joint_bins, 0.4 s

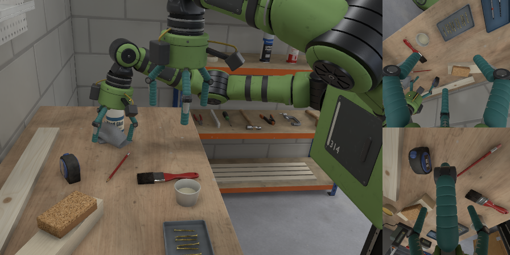R joints 75 32 -45 62 60 -102 49, 634 -275 125, 21 9 -97, -48 -86 -18, 102. L joints 129 -1 -107 59 -48 97 -123, 476 -36 301, 0 0 -100, 0 100 0, 102. Torso joints 714. Camera 558 530 538, -17 -89 -43, -99 15 7

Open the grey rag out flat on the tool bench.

139 147 106 100 128 132 60 255 128 128 128 127 128 129 128 255 127
